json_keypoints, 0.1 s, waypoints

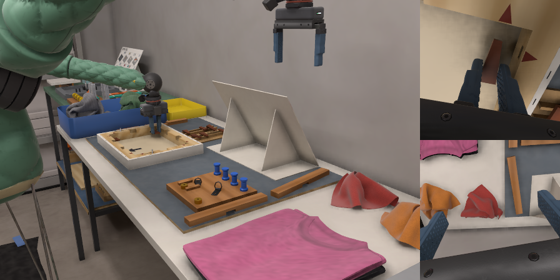R 704 -458 409, 0 0 -100, 0 100 0, 110. L 798 378 43, 0 -1 -100, 98 -17 0, 19. Base. Camera -107 -1094 530, 60 74 -30, 76 -64 -4
{"right": {"points": [703.9, -458.1, 529.2, 703.7, -522.9, 409.0, 703.7, -392.9, 409.3]}, "left": {"points": [798.0, 378.4, 163.3, 816.9, 374.3, 43.3, 778.3, 381.1, 43.4]}, "base": [0.0, 0.0, 0.000]}

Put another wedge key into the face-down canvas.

{"right": {"points": [703.6, -458.0, 529.3, 703.4, -522.9, 409.2, 703.4, -392.9, 409.4]}, "left": {"points": [799.3, 387.3, 154.4, 809.2, 384.9, 34.4, 789.5, 388.1, 34.4]}, "base": [0.1, 0.0, -0.001]}
